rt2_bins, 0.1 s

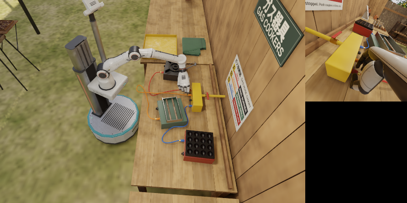R 805 267 856, 25 10 -96, 37 -93 0, 11, tips 25 43 155, 25 89 157, 9 62 105, -14 57 94, -31 56 85. Base. Camera 1083 -893 2212, -30 52 -80, 88 47 -2

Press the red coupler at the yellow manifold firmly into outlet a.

0 128 129 127 128 128 128 234 128 128 128 128 128 128 128 128 128 128 128 128 128 128 128 128 128 128
